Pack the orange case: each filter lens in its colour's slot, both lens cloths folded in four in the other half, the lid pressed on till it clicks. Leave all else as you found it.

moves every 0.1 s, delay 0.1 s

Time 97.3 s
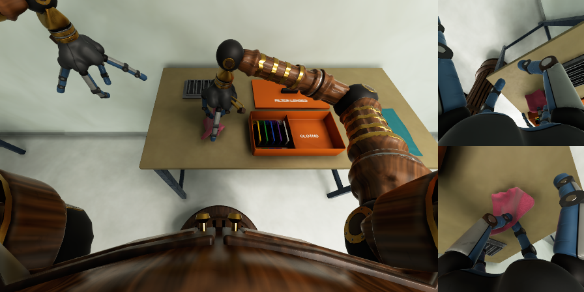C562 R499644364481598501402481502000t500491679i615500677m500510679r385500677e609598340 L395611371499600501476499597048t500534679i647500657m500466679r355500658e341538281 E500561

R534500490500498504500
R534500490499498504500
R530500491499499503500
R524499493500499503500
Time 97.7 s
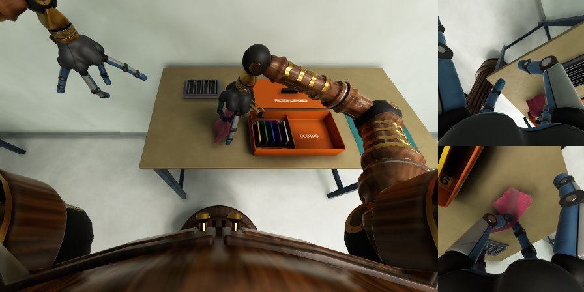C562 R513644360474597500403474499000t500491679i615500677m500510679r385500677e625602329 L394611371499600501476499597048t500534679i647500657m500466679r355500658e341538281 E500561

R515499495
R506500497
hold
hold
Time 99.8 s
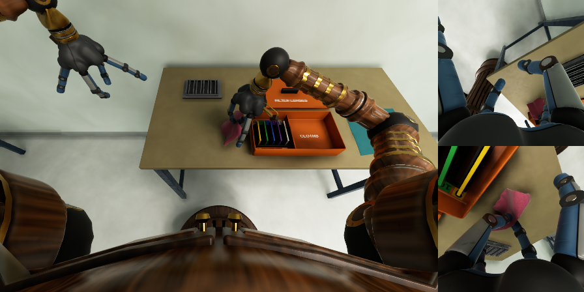C562 R523644357471596500404471498000t500491679i615500677m500510679r385500677e636605318 L395612371499600501476499597048t500534679i647500657m500466679r355500658e341538281 E500561

R536500491500500503500
R536500492499500503500
R537500495
R538499497e519498472
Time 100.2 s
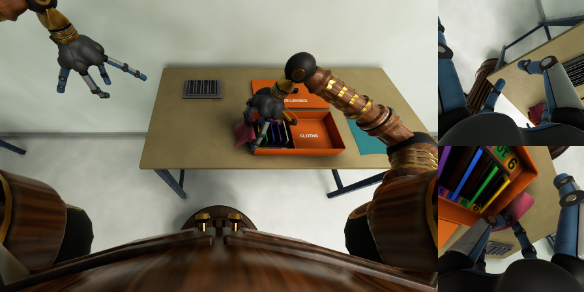C562 R538644354466594500406466498000t500491679i615500677m500510679r385500677e647609303 L394611371499600501476499597048t500534679i647500657m500466679r355500658e341538281 E500561

R538499498500500500500e518496473
R538500499
R538500499
R538499500
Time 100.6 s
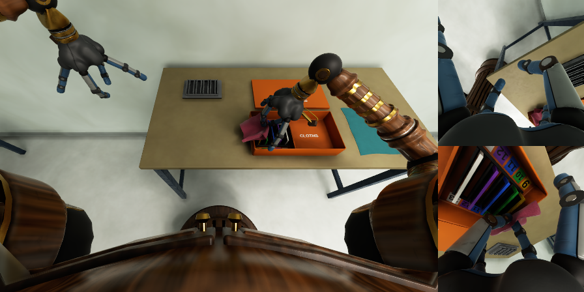C562 R555644354465594500406465498000t500491679i615500677m500510679r385500677e655609289 L394611371499600501476499597048t500534679i647500657m500466679r355500658e341538281 E500561

R539499500
R539500499e511494478
R538500499
R538499499
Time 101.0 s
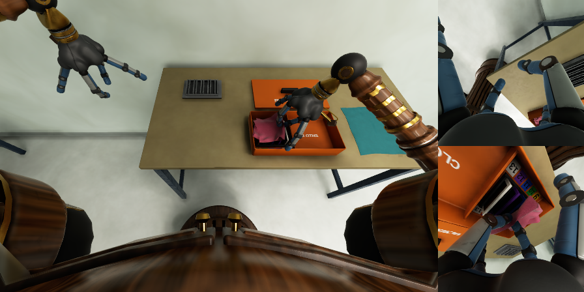C562 R574644354465594500406465499000t500491679i615500677m500510679r385500677e662607275 L394611371499600501476499597048t500534679i647500657m500466679r355500658e341538281 E500561

R537500499500500501500
R536502499500500503500 L500499499
R535503500500500505500e503503479
R534503500500500506500e502503480
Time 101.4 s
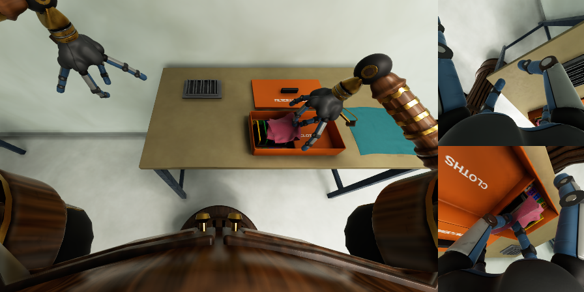C562 R589644355463593500407463498000t500491679i615500677m500510679r385500677e664608267 L394611372499600501476499597048t500534679i647500657m500466679r355500658e340538281 E500561

R534504499500500507500e501505481
R534504499500500507500
R532505499500500508500
R529507499500501508500
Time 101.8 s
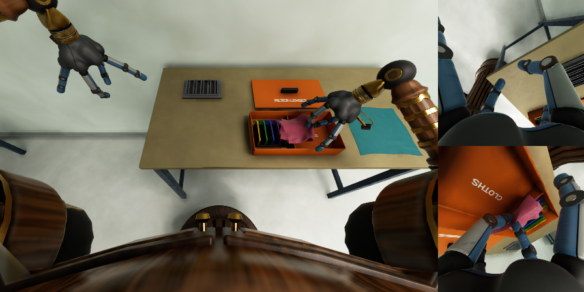C562 R604646355453588499412453498000t500491679i615500677m500510679r385500677e664610258 L394611372499600501476499597048t500534679i647500657m500466679r355500658e340538281 E500561

R527509499500501508500
R525510499500500509500
R523510500500500508500
R520508500500500507500t500534474i501500500m500455460r499500500e498503500
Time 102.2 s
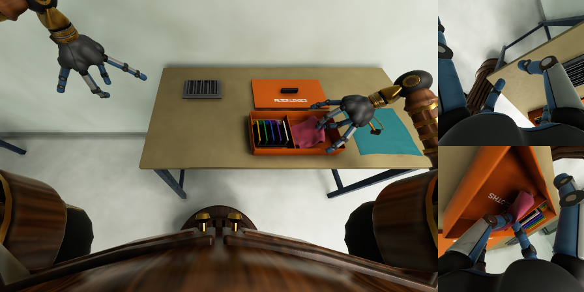C562 R615650355441581499419441499000t500491679i615500677m500511679r385500677e662615253 L394611372499600501476499597048t500534679i647500657m500466679r355500658e340538281 E500561

R511504499500500504500t500523482i508500497m500466473r492500497
Rt500502494i517500491m500492491r479500488
Rt500485500i522500487m500512499r478500487
Rt500484500i516500489m500516500r480500486
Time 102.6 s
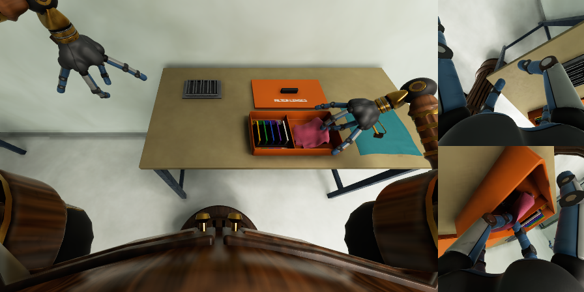C562 R621653355435576499424435499000t500490678i623500674m500510678r377500673e661617253 L394611372499600501476499597048t500534679i647500657m500466679r355500658e340538281 E500561

Rt500481503i515500488m500517503r486500489
Rt500482504m500509502
Rt500483505i507500494m500502501
Rt500483505r498500499
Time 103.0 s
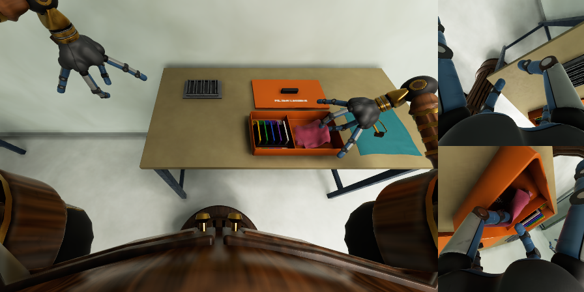C561 R621651356437578500422437498025t500482675i643500660m500526679r356500659e663616253 L394612372499600501476499597048t500534679i647500657m500466679r355500658e341538282 E500561

Rt500483505
Rt500483506m500499500
Rt500483506
Rt500483506
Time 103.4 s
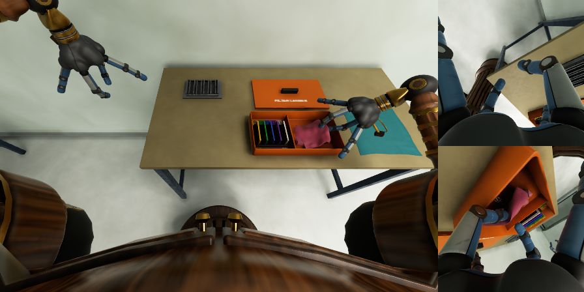C561 R621651356438578500422438498028t500477676i646500657m500525679r353500657e663615254 L394612372499600501476499597048t500534679i647500657m500466679r355500658e341538282 E500561

Rt500484506
R505507499t500484506
R509506499t500484506
R514505499
R519503499t500485506
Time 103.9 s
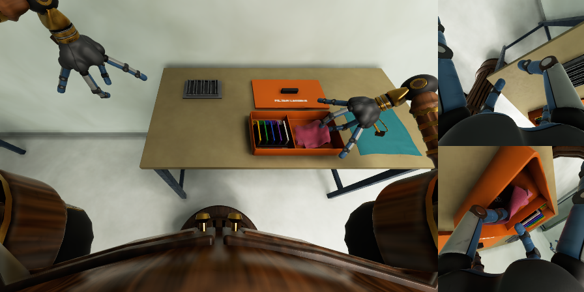C561 R622650356438579500421438498030t500475678i646500657m500525679r354500657e663615254 L395612372499600501476499597048t500534679i647500657m500466679r355500658e341538282 E500561

R523501499
R523498499t500484506
R521494499499500502500
R519487499500500495500e509481502
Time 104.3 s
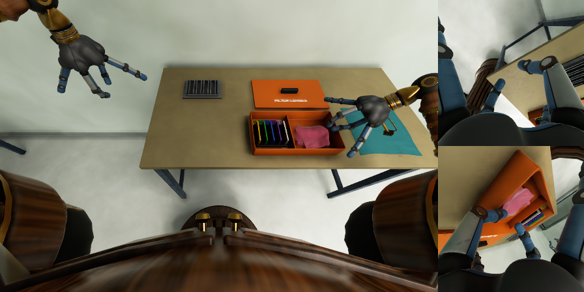C562 R630648356437577499423437499030t500476679i646500657m500525679r354500657e664612254 L394612372499600501476499597048t500534679i647500657m500466679r355500658e341538282 E500561

R515479499500500487500
R511470498500500481500t500490503
R506462499500500478500t500505497m500503500
R499456499500500478500t500505495m500508500e513454510
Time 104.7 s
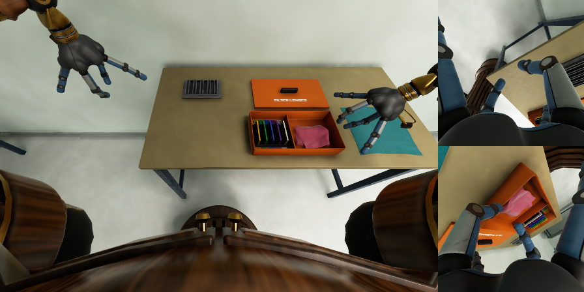C562 R635640355451587499413451498045t500460684i646500657m500525679r354500657e668602254 L394611372499600501476499597048t500534679i647500657m500466679r355500658e340538281 E500561

R492453499500500478500m500509500e511451514
R487453499500500479500t500501498e508451518
R485456499500500481500m500503500e505450520
R486465499500500485500e503450516
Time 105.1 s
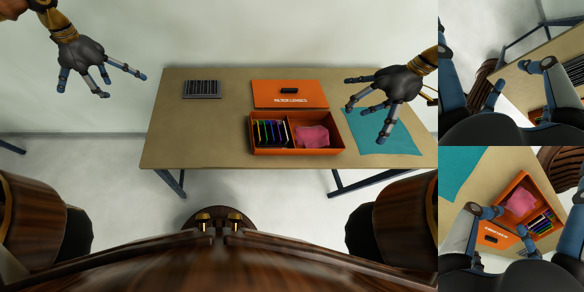C562 R634621355483599500401483499048t500466679i646500657m500533679r354500657e673581259 L394611372499600501476499597048t500534679i647500657m500466679r355500658e340538281 E500561

R490475499500500490500e501453510 Le500502502
R495487499500499495500e500473505
R499495499e500492502
R501500499500500501500e500501501
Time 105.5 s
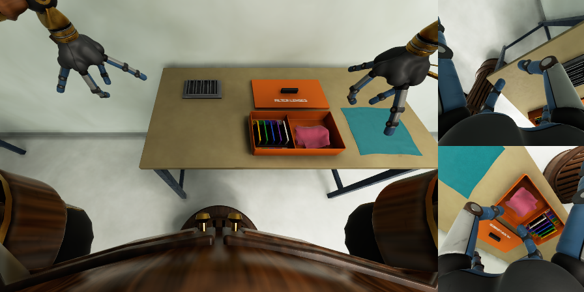C562 R631609355501600500400501498048t500466679i646500657m500533679r354500657e674562263 L394611372499600501476499597048t500534679i647500657m500466679r355500658e341538281 E500561

Le502498503
hold
R499499498
hold
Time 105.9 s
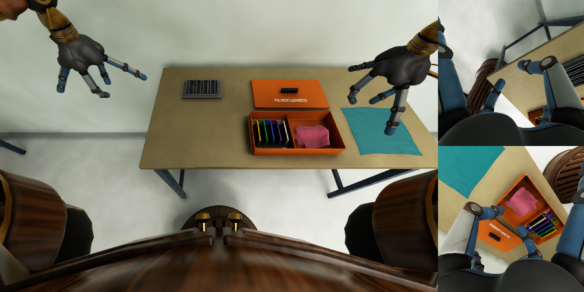C562 R631609355500600500400500499048t500466679i646500657m500533679r354500657e674562263 L394611372499600501476499597048t500534679i647500657m500466679r355500658e340537281 E500561

B500497500
B500492500
B499485500
B498479500
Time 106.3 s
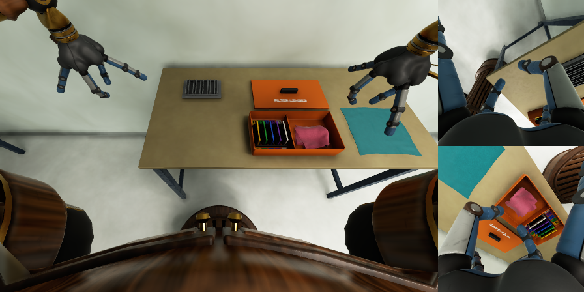C562 R631609355500600500400500499048t500466679i646500657m500533679r354500657e676562262 L394611372500600501476499597048t500534679i647500657m500466679r355500658e343537281 E500561

B498473500
B498468500
B498463500
B498458500
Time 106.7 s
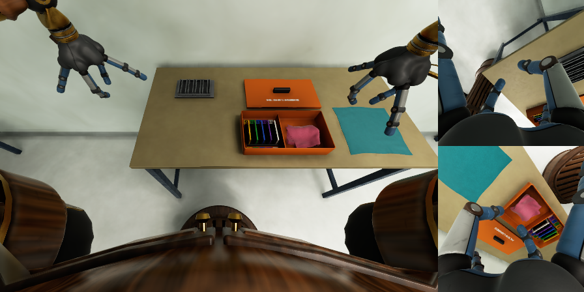C562 R631609355500600500400500499048t500466679i646500657m500533679r354500657e674562263 L394611372499600501476499597048t500534679i647500657m500466679r355500658e341537281 E500561

B498453500
B497449500
B496446500
B496442501
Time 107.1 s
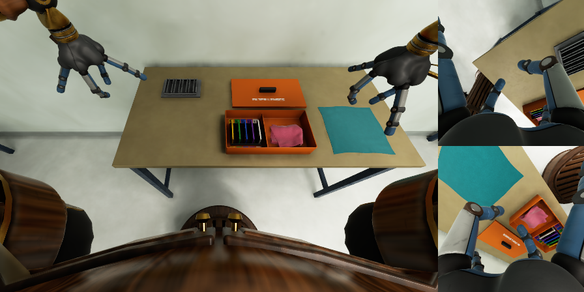C562 R631609355500600500400500498048t500466679i646500657m500533679r354500657e674562262 L394611372499600501476499597048t500534679i647500657m500466679r355500658e341537281 E500561

B497439501
B496436500
B496434500
B496433500
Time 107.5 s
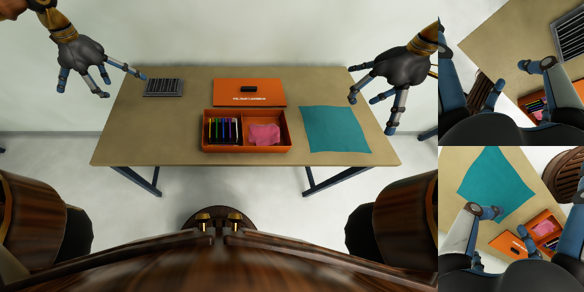C562 R631609355500600500400500499048t500466679i646500657m500533679r354500657e674562263 L394611372499600501476499597048t500534679i647500657m500466679r355500658e341537281 E500561

B496432500
B496431500
B496431500
B496432500
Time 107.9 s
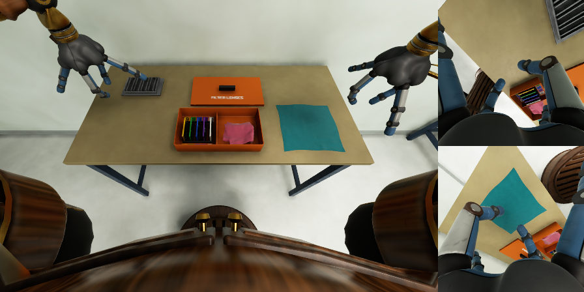C562 R631609355500600500400500498048t500466679i646500657m500533679r354500657e678562262 L394611372499600501476499597048t500534679i647500657m500466679r355500658e344537281 E500561

B496434500
B496435501
B496437501
R499499499 B497440500
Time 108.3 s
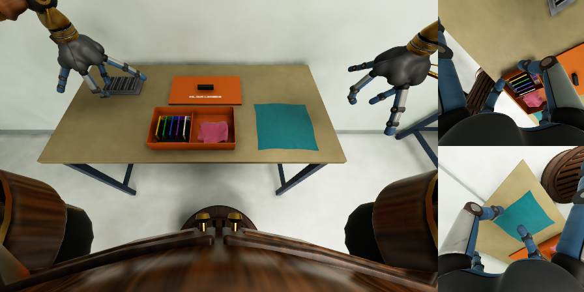C562 R631609355500600500400500498048t500466679i646500657m500533679r354500657e677562262 L394611372499600501476499597048t500534679i647500657m500466679r355500658e344537281 E500561

B497444500
B497447500
B497451500
B497455500
